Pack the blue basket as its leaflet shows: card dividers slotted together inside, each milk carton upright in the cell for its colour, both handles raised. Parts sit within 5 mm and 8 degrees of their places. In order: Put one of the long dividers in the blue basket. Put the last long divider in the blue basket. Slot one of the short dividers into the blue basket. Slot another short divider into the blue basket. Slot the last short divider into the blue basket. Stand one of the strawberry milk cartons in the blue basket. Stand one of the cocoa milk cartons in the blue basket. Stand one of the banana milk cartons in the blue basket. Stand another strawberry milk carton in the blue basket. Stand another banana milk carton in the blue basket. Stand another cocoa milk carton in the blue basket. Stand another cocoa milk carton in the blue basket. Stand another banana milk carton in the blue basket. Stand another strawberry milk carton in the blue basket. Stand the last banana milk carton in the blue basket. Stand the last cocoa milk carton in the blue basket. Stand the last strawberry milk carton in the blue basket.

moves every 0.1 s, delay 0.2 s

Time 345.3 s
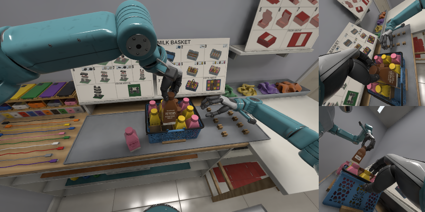C544 R558596339417554490445418514044t515517624i521576626m504576625e616575276 L510560324500600500435500424022t515472624i521434625m504437625e424521287

L500507499
hold
hold
hold
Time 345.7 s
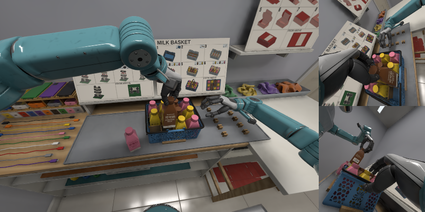C544 R558595339417554490445418514044t515517624i521576626m504576625e616575276 L510565324500600500435500424022t515472624i521434625m504437625e423524288

L500499500501500500500
L500500501502499500500
L500501500502499500500
L500502499502499501500
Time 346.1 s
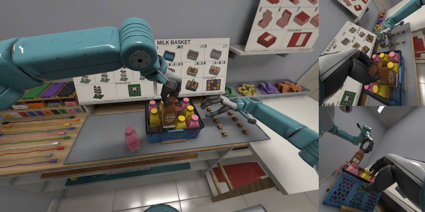C544 R558595339417554490445418514044t515517624i521576626m504576625e616575276 L510565324500600501435501424022t515472624i521434625m504437625e423524288

L500504499502499501500
L501507500e500500500
L501510500501500500500e499502500
L500510500e499504500
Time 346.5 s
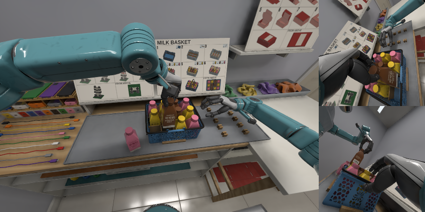C544 R558595339417554490445418514044t515517624i521576626m504576625e616575276 L510567324499600504437503423022t515472624i521434625m504438625e423524288

L500510499t504473490e499505501
L499510499e499505501
L499511500e498506501
L499508500e498504500
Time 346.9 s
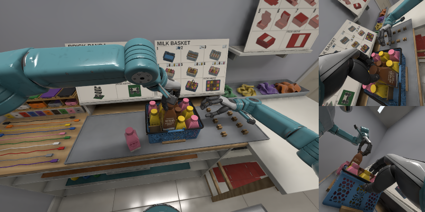C544 R558596339417555490445418514044t515517624i521576626m504576625e616575276 L510572324499600505437503423022t515472624i521434625m504438625e423526289

L499508498
L500506499
L500506500
L500503499
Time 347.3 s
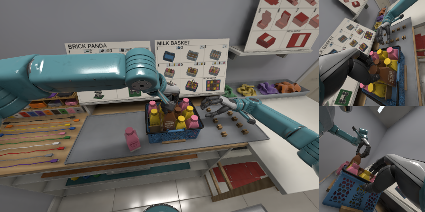C544 R558596339417555490445418514044t515517624i521576626m504576625e616575276 L510576324499600505437503423021t516472624i521434625m504438625e423528289

L500501499
hold
hold
hold
L501500500499501500500
